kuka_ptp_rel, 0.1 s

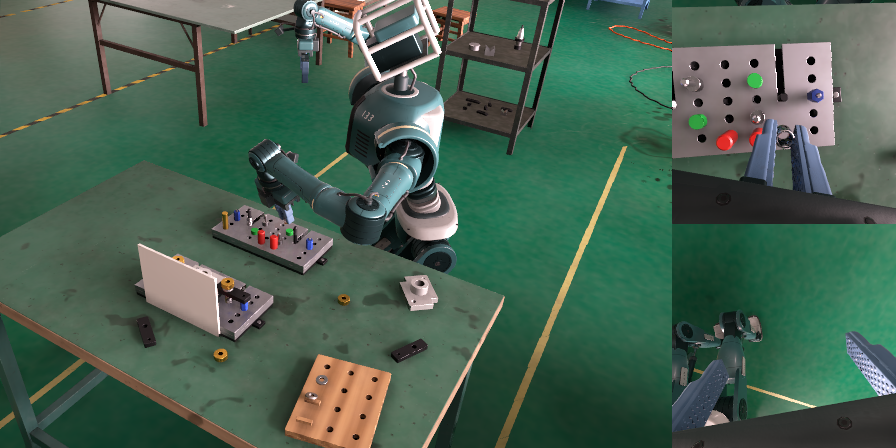R joints 41 101 -7 118 -64 116 -151, 269 -419 266, 0 0 -100, 0 -100 0, 110. L joints 95 67 -86 117 -66 96 -88, 341 249 132, -25 -20 -95, -63 78 0, 15. Torso joints 326. Base. Camera 375 1558 1003, -10 -82 -56, -99 9 5

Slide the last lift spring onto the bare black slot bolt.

R: PTP_REL {A1 -0.92, A2 -0.14, A3 1.27, A4 -0.20, A5 0.13, A6 0.35, A7 0.17}
L: PTP_REL {A1 0.07, A2 -1.06, A3 -1.36, A4 1.15, A5 -0.88, A6 -0.44, A7 -1.86}
L: GRIP(0.0)
SET_torso({t1 -1.7})
